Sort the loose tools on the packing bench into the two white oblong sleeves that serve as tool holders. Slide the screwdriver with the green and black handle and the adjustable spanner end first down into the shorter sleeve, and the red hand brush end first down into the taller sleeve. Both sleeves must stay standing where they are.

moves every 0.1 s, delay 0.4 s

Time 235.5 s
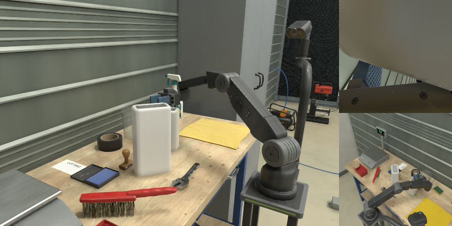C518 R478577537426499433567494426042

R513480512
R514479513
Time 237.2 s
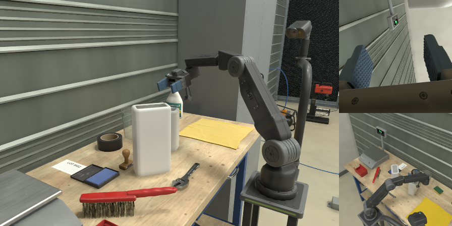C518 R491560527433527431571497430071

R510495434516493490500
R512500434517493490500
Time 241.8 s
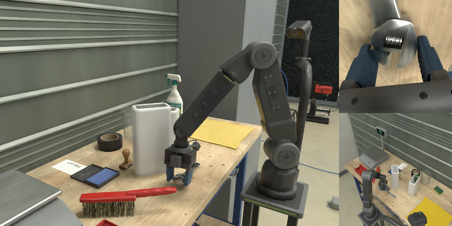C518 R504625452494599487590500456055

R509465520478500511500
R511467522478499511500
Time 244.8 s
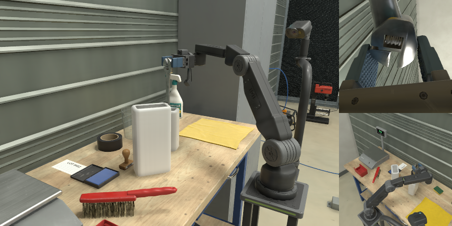C518 R493534534423500437563501423055

R500511499
R500514499
R501515500
R501516500
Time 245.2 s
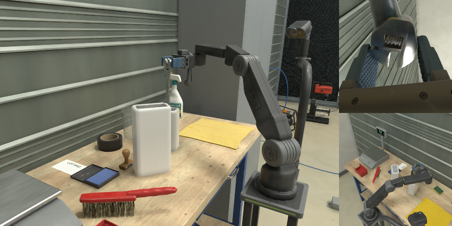C518 R493534534423500437563501423055

R501518500
R501524500500500501500
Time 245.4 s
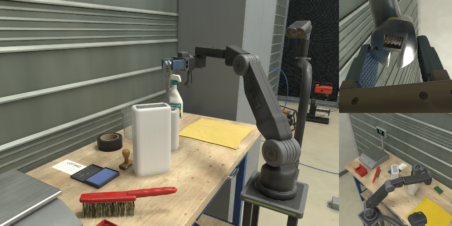C518 R493536534422500437563500422055

R501531499
R501537500501500501500
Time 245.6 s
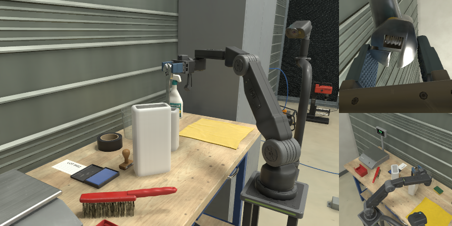C518 R493539534422500437563500422055

R501540500501500501500
R500542500500500502500
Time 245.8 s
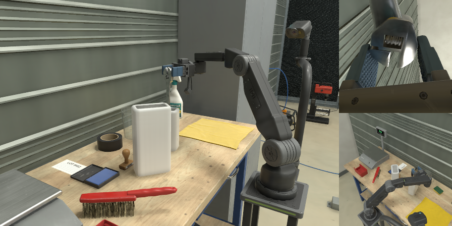C518 R493544534422499437563500422055

R500541500
R499537500501499501500
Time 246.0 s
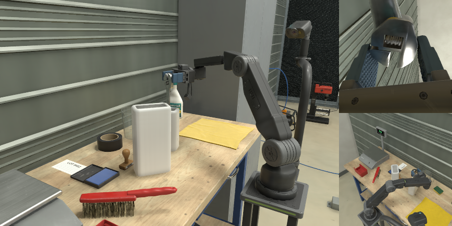C518 R493552533422499437563501422055

R499531500501499501500
R499524500500500501500
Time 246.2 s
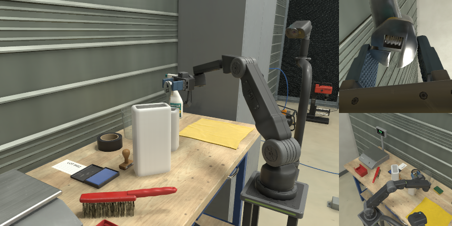C518 R493560534422498437563502422055

R500516500
R500508500
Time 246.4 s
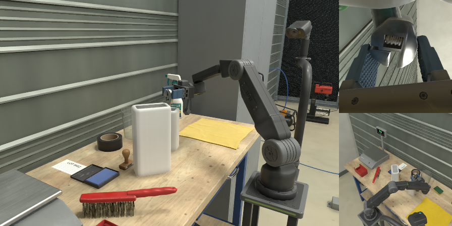C518 R493569534422498437563503422055

hold
hold
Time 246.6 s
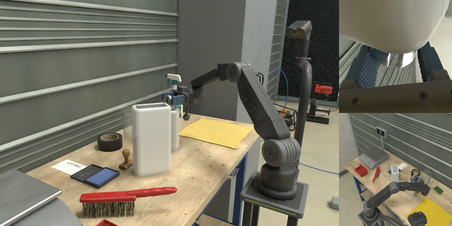C518 R493575534423497437563504423055

hold
R500499500500500500514
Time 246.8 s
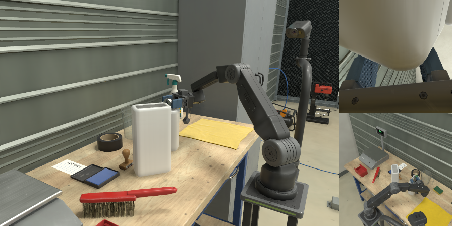C518 R493578534422497437563504422055

R500499500500500500510
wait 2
R500500500
hold
